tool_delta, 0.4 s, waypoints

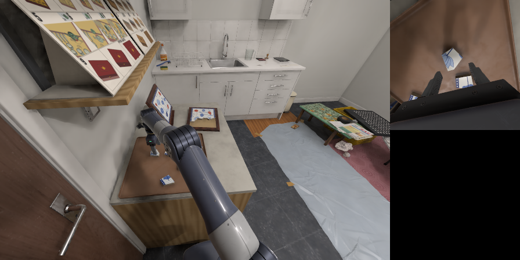R -223 611 584, 0 100 0, 8 0 100, 67. Base. Camera 1491, 0 63 77, 100 0 0

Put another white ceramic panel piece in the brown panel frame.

R516504518500500500500
